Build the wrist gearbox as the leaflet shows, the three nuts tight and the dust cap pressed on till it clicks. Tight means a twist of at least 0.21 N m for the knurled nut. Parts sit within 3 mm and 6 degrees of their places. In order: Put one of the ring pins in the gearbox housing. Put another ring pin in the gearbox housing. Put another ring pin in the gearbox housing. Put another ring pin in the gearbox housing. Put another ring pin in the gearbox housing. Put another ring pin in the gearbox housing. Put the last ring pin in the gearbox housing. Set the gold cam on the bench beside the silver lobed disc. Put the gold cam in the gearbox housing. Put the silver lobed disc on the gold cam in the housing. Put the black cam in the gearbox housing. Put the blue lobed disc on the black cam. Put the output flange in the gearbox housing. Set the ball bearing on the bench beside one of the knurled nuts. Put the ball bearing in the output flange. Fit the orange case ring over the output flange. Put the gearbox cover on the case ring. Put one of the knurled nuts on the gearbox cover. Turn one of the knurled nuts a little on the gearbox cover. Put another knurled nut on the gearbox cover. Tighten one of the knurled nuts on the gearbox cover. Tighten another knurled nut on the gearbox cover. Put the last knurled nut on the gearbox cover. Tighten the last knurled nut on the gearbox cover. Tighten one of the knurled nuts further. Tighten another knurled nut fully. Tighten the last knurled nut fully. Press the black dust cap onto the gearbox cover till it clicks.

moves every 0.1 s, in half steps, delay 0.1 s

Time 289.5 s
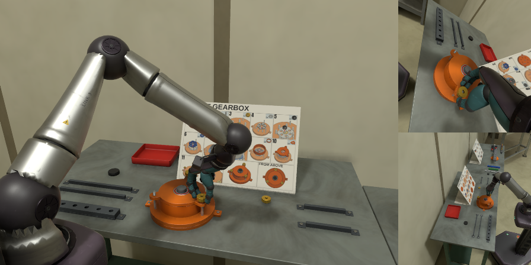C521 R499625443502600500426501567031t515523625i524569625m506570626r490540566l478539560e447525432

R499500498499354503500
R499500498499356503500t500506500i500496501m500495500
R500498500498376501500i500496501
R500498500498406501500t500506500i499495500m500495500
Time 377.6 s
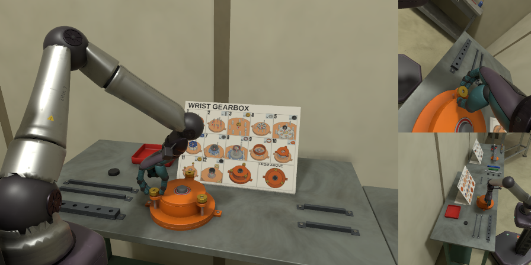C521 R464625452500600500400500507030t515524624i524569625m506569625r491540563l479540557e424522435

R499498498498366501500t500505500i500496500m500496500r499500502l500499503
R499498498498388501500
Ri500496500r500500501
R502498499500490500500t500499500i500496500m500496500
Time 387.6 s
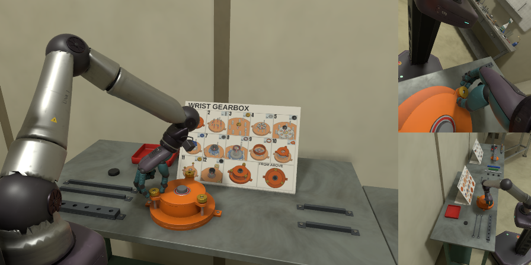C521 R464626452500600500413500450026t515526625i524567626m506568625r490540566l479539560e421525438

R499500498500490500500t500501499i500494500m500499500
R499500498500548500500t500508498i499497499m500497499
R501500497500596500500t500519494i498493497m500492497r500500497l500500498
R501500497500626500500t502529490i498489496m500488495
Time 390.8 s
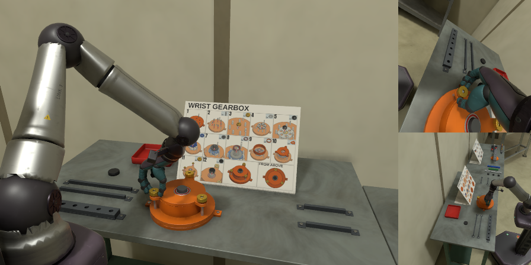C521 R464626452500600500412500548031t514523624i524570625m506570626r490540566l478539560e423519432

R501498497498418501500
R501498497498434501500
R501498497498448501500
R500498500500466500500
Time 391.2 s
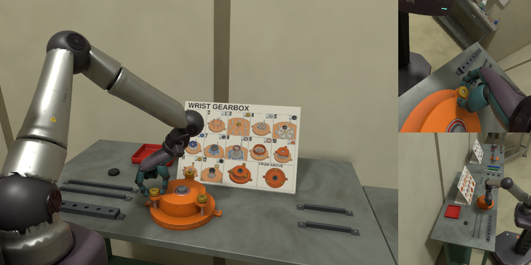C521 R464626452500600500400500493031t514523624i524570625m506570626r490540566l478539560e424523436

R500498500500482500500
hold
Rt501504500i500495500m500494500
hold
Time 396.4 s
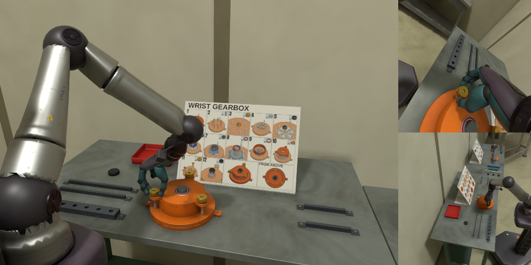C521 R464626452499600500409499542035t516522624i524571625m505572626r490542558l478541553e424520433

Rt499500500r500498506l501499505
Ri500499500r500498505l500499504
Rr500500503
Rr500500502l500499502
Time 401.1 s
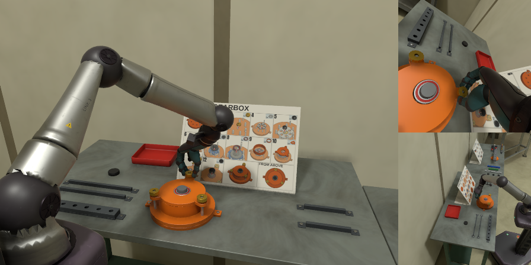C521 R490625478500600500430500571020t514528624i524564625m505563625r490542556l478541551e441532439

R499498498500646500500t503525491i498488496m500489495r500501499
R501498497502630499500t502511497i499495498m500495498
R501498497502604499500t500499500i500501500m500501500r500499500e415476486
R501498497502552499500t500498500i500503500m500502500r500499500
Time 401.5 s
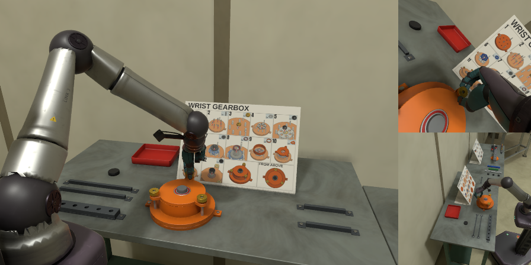C521 R490625478499600500509500600022t514527624i524564625m505564625r490543556l478541551e423521434

R501498497499496498500t500496500i500505500m500504500
R501500497499438498500
R502500499499396498500i500502500
R501500497500370500500t501500500i500501500m500502500r500499504l500499501
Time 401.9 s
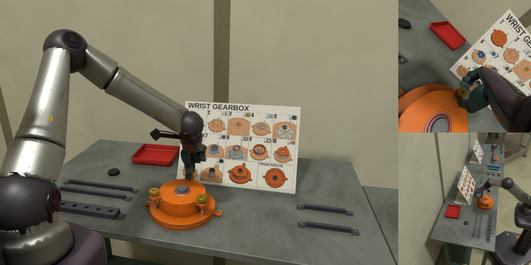C521 R490625478501600500489500599030t514523624i524569625m505568625r490542556l478542551e426523435

R500498496501358502500m501501500r500499503l501498505
R500498496501354502500m501501500r500499507l500499504
R500498496499352503500l500499503
R500500496499352503500r500500504l500500502
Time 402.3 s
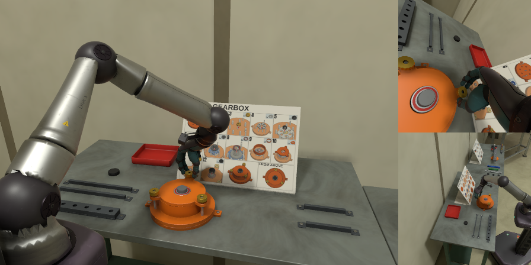C521 R490625479501600500421501561031t515524624i524569625m506569625r490540563l478540555e441531439

R500500496499352503500i500501500r500500502
R500500496499354503500r500500502l501500502
R500498496498354501500t500501500i500499500m500498500r500500502l501499503
R499498498498370501500t500504500i500496500m500496500
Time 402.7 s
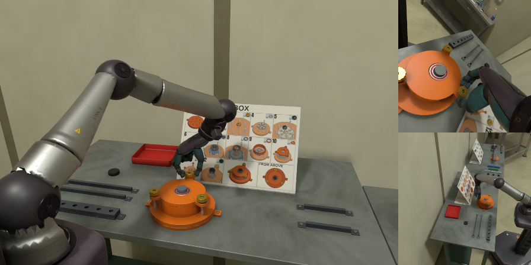C521 R490625478500600501402500481030t515524624i524570625m506569625r490540565l479539558e447543444

R497498499498394501500m500496500l500500502
R499498498498446501500t500504500i500496500m500495500
R499498498500502500500t500498500i500496500m500501500
R501500497500560500500t500502500i499499500m500499500
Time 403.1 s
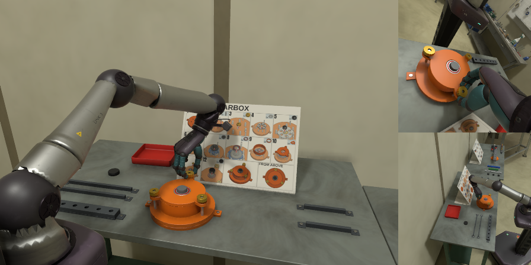C521 R490625478500600500417500444025t515526624i524566625m506566625r490540566l479539560e445546446

R501500497500604500500t501513497i499495499m500494498r500500498l500500498
R501500497500630500500t502522494i498492497m499490496r500500497l501500497
R501498497500642500500t503521493i499491497m499490496
R499498498501646502500t504522492i498490496m499489495r500500497l501501497
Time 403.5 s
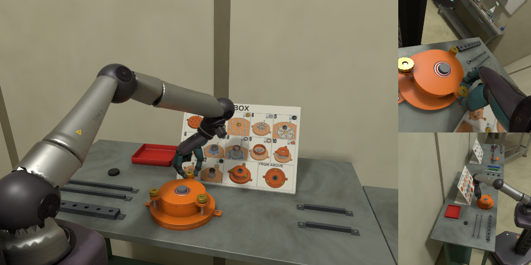C521 R490626478500600500400500495021t514528624i524565625m506565625r490540564l479539558e446543444

R499496498503648501500t504524491i498488496m500488495r500500497
R499496498503648501500t504524491l500500498
R499496498502648499500r500500497l500500498
R497496499500646500500l500500498
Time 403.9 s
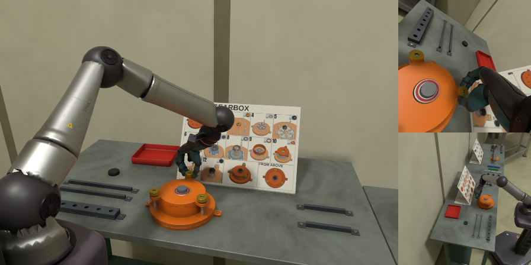C521 R490626478500600500429500571020t515529623i524565625m506564624r490540561l479540555e441532439

R497496499500646500500t502522492i499489497m500490496
R499496498500630500500t501510498i499495499m500496499e399462480
R499496498502606499500t500500499i500501500m500501500r500500501l500500501
R499496498501554497500t501498500i500503500m500503500
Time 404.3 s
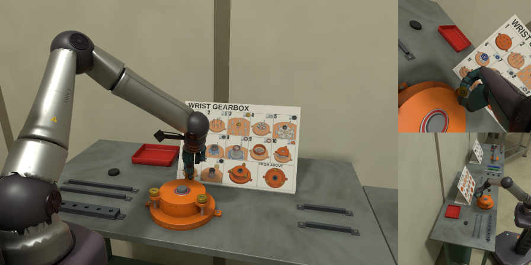C521 R490626478499600500501500600022t514527624i524564625m506564625r490540559l479540553e426522435

R499496498501498497500t501498500i500504500m500503500
R501498497499440498500r500500501
R502500499500396500500i500501500
R501500497500370500500i500499500
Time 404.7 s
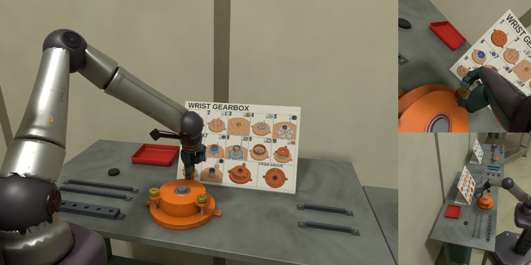C521 R490625478501600500498500600028t515525624i524568625m506567625r490540560l478540554e423522434

R501500497501358502500
R500498496501354502500
R500500496499352503500
R500498496499352503500t500501499
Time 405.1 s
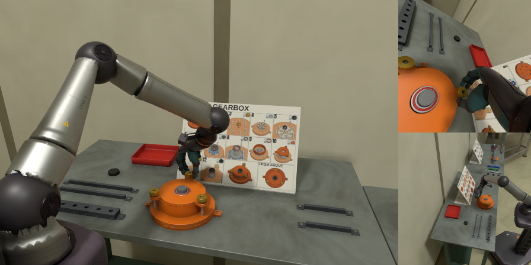C521 R490625479501600500420501561028t515524624i524567625m506568625r490540561l478540554e441532439

R500500496499352503500
R500498496499354503500
R500500496498354501500t500500501m500498500r500500504l500499504
R499498498498370501500t499501501i500497500m500496500r500500506l500499505
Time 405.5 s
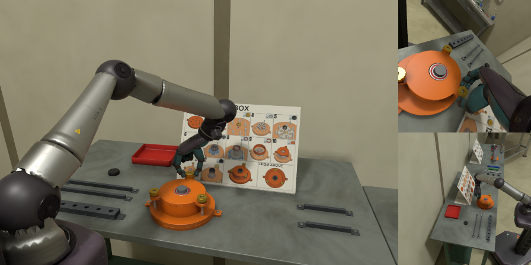C521 R490626478500600500402500481027t515525623i524567625m506567625r490540561l478540555e447543444

R499498498498394501500t500502501m500496500
R499498498498446501500t500504500i500497500m500501500
R501498497500502500500t500501500i500501500m501500500
R501500497500560500500t500511498i499495499m500494498r500500498l501500499
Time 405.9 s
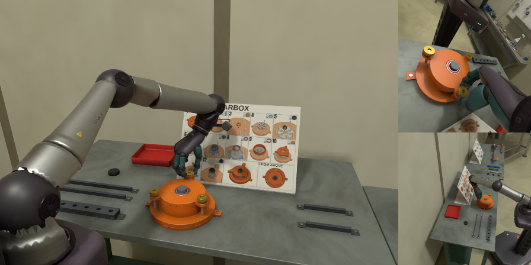C521 R490625478500600500418500442025t515526624i524566625m506566625r490540566l478539559e445547446

R501500497500604500500t501519494i498491497m500488496r500500497l501500497
R501500497500630500500t502520494
R499498498501642502500t503521493i499490497m499489495r500500497l501500497
R499498498501646502500t504523492i499489497m499487495r500500497
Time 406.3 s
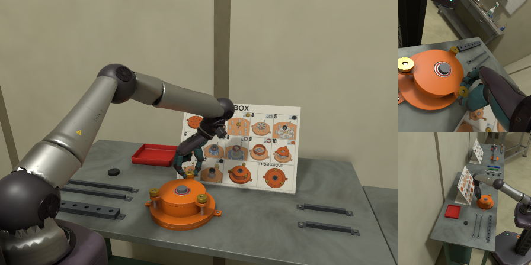C521 R490626478500600500400500495021t514528624i523564625m506564625r490540564l479539557e447543444

R499498498502648499500t504525491i498488496m499487494r500500497l501501498
R499498498502648499500r500500497l500500498
R499498498502648499500r500500497l500500498
R499498498500646500500m500488495l500500498
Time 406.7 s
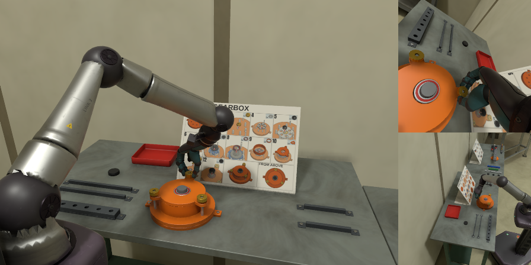C521 R490626478500600500429500571020t515528624i524564625m505563624r491540560l479539554e441532439

R499498498500646500500t503523492i499490497m500489496r500500498e398448478
R499498498502630499500t501511497i499495499m500495498r500501500
R499498498502608499500t501500500i500501500m500501500r500500501l500500501
R501498497502572499500t501498500i500503500m500502500
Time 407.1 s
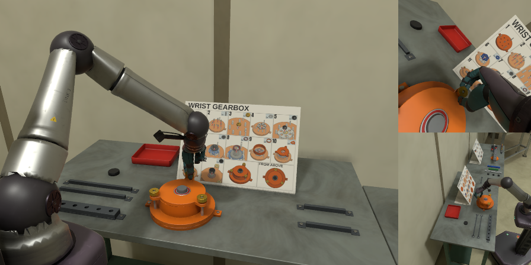C521 R490626478500600500501500600021t513527624i524564625m506564625r491540558l479540552e426523435

Rt502497500i500504500m500503500
hold
Rt501499500
Rt501499500m500501500r500500501l500500501
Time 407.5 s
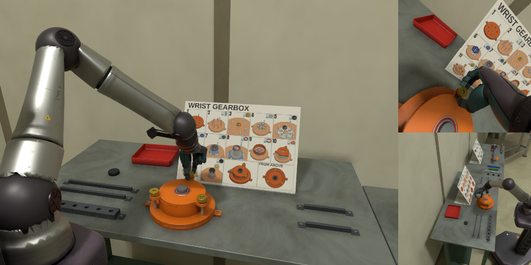C521 R490626478500600501524500597028t514524624i524568625m506567625r491540559l479540553e419520434

Ri500501500m500502500r500500502l500500503
R501498497500494500500l500500503
R499498498500472500500r500500502l500500503
R499498498500444500500i500501500r500500502l500500503
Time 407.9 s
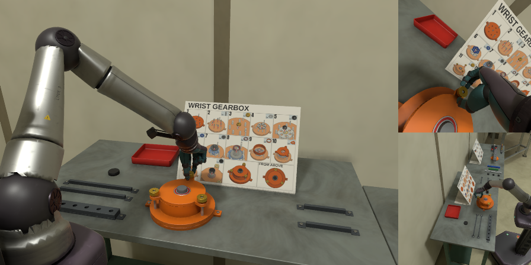C521 R490626478500600500522500597030t515524624i524569625m506569625r491540561l479539556e419520434

R499500498500408500500l500500502
R501500497500380500500i500501501r499500502l500500502
R503500497500362500500r499500502e596554527
R502498495501356502500
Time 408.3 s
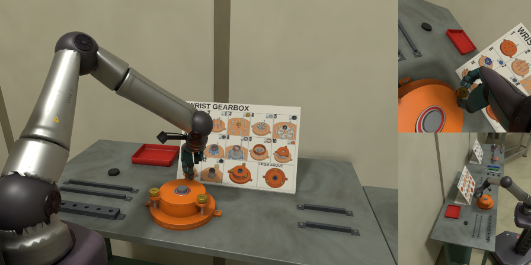C521 R490626479501600500461500592031t515523624i524570626m506569625r490540564l478539559e433525436

R502498495499354503500r500500502
R502498495499354503500r500501502
R500500496499354503500r500501501
R500500496499354503500
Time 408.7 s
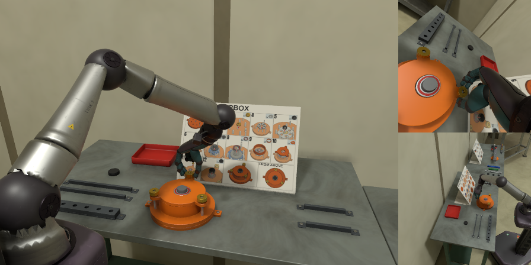C521 R490626478501600500409501542031t515523624i524570626m506569625r490540566l478539559e442533440

R501498497498354501500
R499498498498362501500t500504501i500494500m501496501
R498498501498382501500
R497498499498418501500t500504500i500493499m500495500
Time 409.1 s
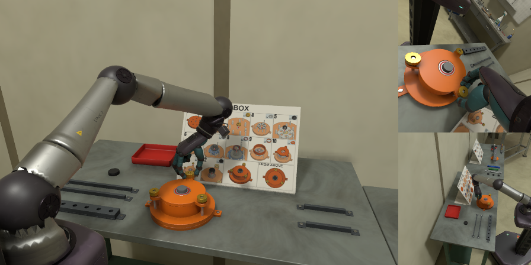C521 R490626478500600500410500456025t515526625i524566626m507567626r490540566l478539559e446546446

R499498498500474500500t500506500i500498500m500494500
R501498497500530500500t500509498i499495499m500496499
R501498497500584500500t501519494i498490497m500492496r500500497l501500498
R501500497500618500500t503529489i498485495m499487494
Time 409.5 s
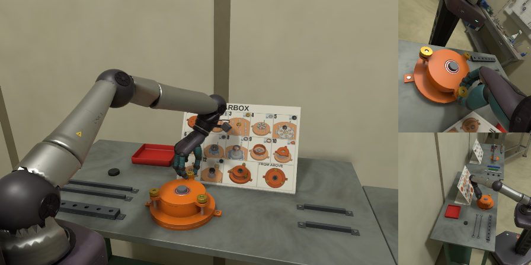C521 R490626478500600500409500458022t514528625i524564626m507565626r490540565l478539559e446546445

R499498498501638502500m499486493r500500497l501500497
R499498498503644501500t506529490i497485495m499485494r500500497
R500498500503646501500t508528490l501500498
R501498502502646499500t512528490m499484493r500500497l500500498
